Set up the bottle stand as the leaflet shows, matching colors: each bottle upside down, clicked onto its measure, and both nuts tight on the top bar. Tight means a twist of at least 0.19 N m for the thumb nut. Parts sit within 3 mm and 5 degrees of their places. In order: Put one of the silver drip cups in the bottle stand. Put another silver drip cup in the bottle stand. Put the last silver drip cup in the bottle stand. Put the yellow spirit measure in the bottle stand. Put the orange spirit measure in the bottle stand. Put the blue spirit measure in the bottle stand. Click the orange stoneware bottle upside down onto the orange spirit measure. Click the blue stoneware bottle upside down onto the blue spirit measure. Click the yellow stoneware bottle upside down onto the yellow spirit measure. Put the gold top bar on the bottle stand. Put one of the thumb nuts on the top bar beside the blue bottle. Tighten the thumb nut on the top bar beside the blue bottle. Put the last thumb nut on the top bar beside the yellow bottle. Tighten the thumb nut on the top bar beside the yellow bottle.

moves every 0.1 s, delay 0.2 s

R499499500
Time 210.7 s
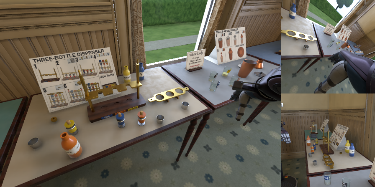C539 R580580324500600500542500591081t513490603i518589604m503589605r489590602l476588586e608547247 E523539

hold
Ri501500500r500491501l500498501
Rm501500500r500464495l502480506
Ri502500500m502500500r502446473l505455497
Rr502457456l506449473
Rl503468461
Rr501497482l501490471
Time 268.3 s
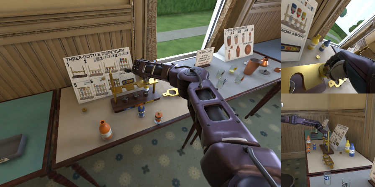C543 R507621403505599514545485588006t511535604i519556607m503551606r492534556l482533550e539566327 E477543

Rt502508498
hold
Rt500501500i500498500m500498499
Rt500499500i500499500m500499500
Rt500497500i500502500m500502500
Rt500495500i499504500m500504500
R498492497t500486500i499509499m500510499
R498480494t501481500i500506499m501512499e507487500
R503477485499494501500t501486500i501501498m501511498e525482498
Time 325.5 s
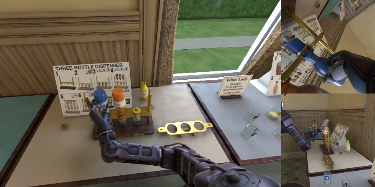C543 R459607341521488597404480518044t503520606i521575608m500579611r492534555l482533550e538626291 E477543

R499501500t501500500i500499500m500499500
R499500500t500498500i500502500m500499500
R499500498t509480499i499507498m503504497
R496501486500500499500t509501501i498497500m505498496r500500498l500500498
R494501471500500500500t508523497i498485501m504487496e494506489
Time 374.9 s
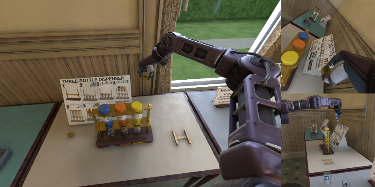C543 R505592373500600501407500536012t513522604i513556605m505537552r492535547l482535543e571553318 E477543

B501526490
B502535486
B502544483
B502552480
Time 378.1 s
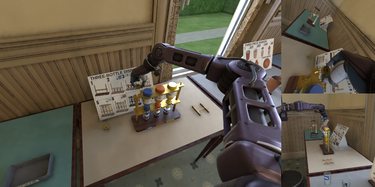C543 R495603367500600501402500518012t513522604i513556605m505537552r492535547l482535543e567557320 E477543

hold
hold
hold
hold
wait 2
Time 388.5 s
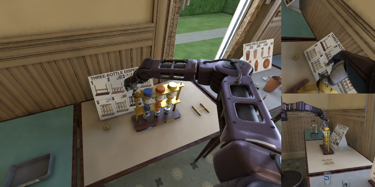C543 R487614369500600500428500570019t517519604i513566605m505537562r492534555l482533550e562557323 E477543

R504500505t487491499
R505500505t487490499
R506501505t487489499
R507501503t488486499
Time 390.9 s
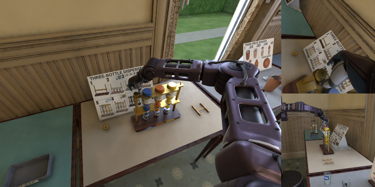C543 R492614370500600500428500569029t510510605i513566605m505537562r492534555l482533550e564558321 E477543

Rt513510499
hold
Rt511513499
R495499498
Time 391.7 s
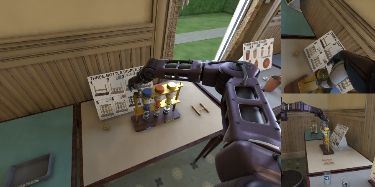C543 R492615369501600500428501569032t518507605i513566605m505537562r492534555l482533550e564558321 E477543

R494498499t500517498
R495499500t498517498
R496499501
R496499502t493513498
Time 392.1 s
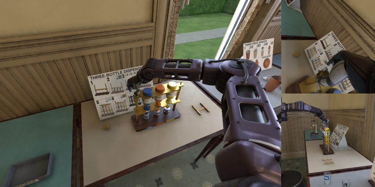C543 R491613368500600500428500569027t523512604i513566605m505537562r492534555l482533550e564556321 E477543

R496499502t491510498
R497500502t489506499
R498500502t489501500
R498500503t488500500
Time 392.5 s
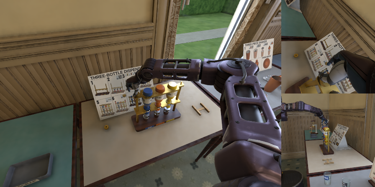C543 R489613368500600500428500570017t521522603i513566605m505537562r492534555l482533550e564556322 E477543

R498500503t487499500
R498501504t487498499
R499501504t486498499
R499501505t486499499
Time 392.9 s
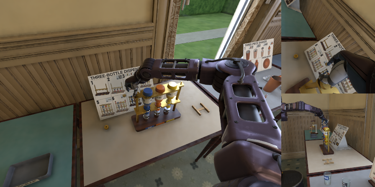C543 R488613368500600500428500570021t518518604i513566605m505537562r492534555l482533550e563556322 E477543

R500500506t485499499
R501500507t485500499
R501500507t484501498
R502500508t483502498
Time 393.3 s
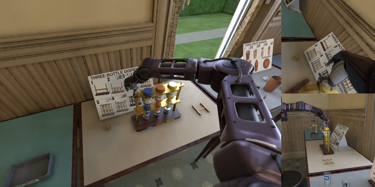C543 R487613369500600499429500570026t517513605i513566605m505537562r492534555l482533550e562556323 E477543

R503500509t482503498
R505500509t481505498
R506500509t480507497
R507500510t478508497
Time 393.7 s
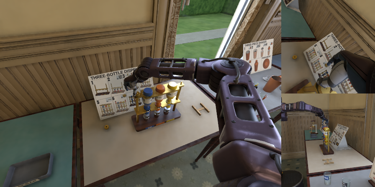C543 R487613370500600499429500570030t518508605i513566605m505537562r492534555l482533550e561557324 E477543

R508500510t477509497
R509500510
R511500510t474510496
R511500509t473510495
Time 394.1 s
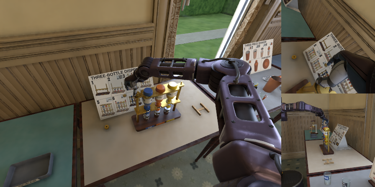C543 R487613371500600499429500571030t520509605i513566605m505537562r492534555l482533550e561557324 E477543

R512500508t471509495
R512500507
R508501500t492494500
R503499496t511493503
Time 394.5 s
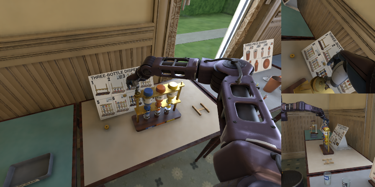C543 R490613373500600500429500570018t499521601i513566605m505537562r492534555l482533550e562557322 E477543

R500498494t517493504
R500499495
R501499496t509497501
R501500495t509497501
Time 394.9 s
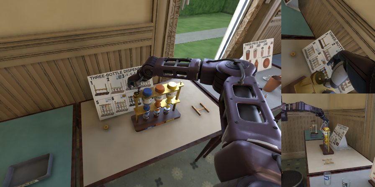C543 R491613372500600500428500570024t505515603i513566605m505537562r492534555l482533550e563557322 E477543

R500500494t509497501
R499499493t509497501
R498499493t510497501
R497499493t511499500
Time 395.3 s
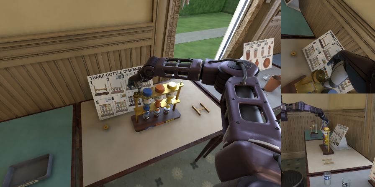C543 R492613371500600500428500569026t508512604i513566605m505537562r492534555l482533550e564557321 E477543

R496499494t511501500
R496499495
R495499496t508506500
R495499496t506508500
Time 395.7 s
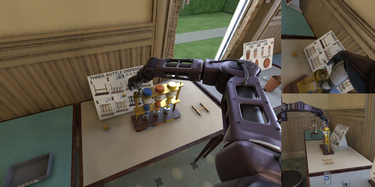C543 R492613369500600500428500569033t513506604i513566605m505537562r492534555l482533550e564557321 E477543

R495499496t505510500
R495499497t503511500
R495499498t501512500
R495500499t499512499
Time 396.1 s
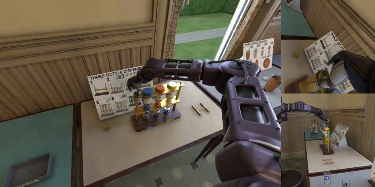C543 R491613368500600500428500569033t518506605i513566605m505537562r492534555l482533550e565557321 E477543

R495500500t497512499
R495500501t496512499
R495499502t494512499
R495499503t493512499
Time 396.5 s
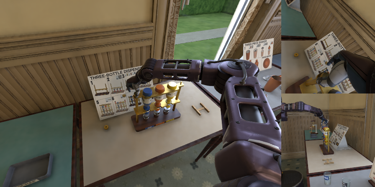C543 R489613368500600500428500569029t519510605i513566605m505537562r492534555l482533550e564557322 E477543

R496499503t492512499
R496500504t491511498
R497500505t490510498
R498500505t489507498
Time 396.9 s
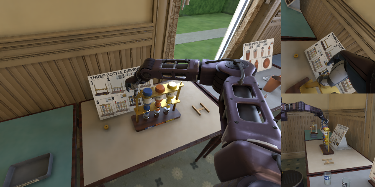C543 R488613368500600500428500570025t519514605i513566605m505537562r492534555l482533550e563557322 E477543

R499500505t489504499
R500500506t488502499
R501500506t487500499
R502500505t488495500
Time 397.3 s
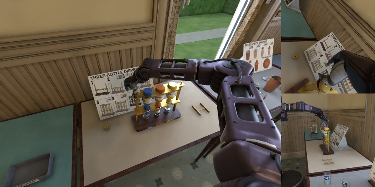C543 R487613369500600500428500570018t517521604i513566605m505537562r492534555l482533550e562557323 E477543

R502500504t490492500
R503500503t493489501
R503500502t496487501
R504501501t499486501
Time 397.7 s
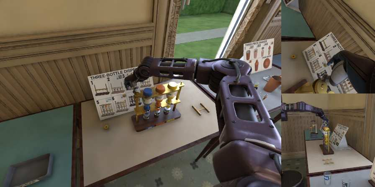C543 R487613371500600500428500570016t507523603i513566605m505537562r492534555l482533550e561557323 E477543

R505501501t501485501e502496499
R505501500t503484501e502496499
R506501499t504483501e503500499
R506501498t504482500
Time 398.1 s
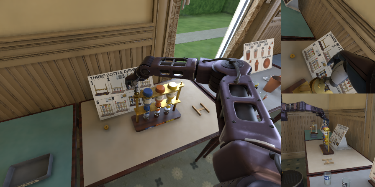C543 R488613372500600500428500569020t506519603i513566605m505537562r492534555l482533550e561557322 E477543

R506501497t505482500
R505501495t507482500
R504501494t508485500
R502500494t510490500
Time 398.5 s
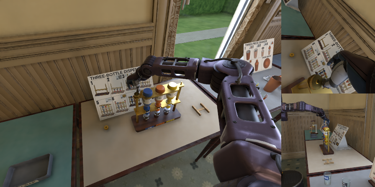C543 R490613373500600500428500569027t507512604i513566605m505537562r492534555l482533550e562557321 E477543

R501499495t509496500
R500499496t507502501
R500499496t505506501
R500499495t503509501
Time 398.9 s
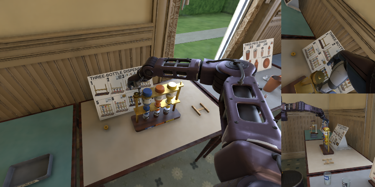C543 R491614372500600500428500569041t514498604i513566605m505537562r492534555l482533550e563557322 E477543

R500499495t502511500
R499499495t502512500
R498499496t502512500
R498499497t502512500
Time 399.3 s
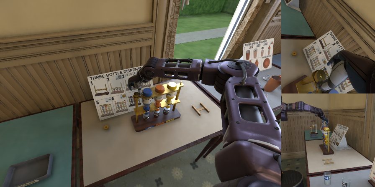C543 R492614371500600500428500569036t514503604i513566605m505537562r492534555l482533550e564557321 E477543

Rt503513500
Rt504513499
R497499499t504514499
Rt504514499
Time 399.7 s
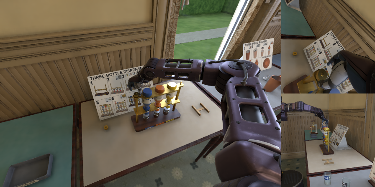C543 R492614370500600500428500569032t512507604i513566605m505537562r492534555l482533550e564557321 E477543

Rt504514499
R496499499t505515499
R495499498t505516499
R494499497
R494499497t506516498
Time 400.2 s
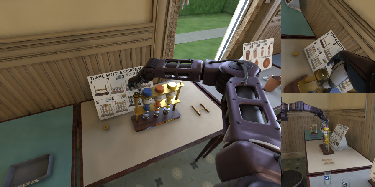C543 R492614369500600500428500569030t511509604i513566605m505537562r492534555l482533550e564557321 E477543

R493499497t507517498
R493499497
R492499497t509517498
R491499498t510517498
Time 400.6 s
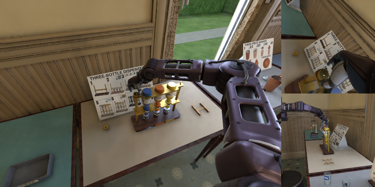C543 R491614369501600500428501569029t509510604i513566605m505537562r492534555l482533550e564557321 E477543

R490499498t512518498
R490499499
R489499499t514520498
R489499500t515521497
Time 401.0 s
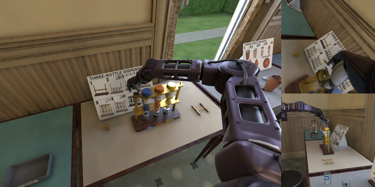C543 R490614368501600500428501569030t507509604i513566605m505537562r492534555l482533550e563557321 E477543

R488499500t516522497
R488499500t517524496
R488499501t517526496
R488498502t517528496
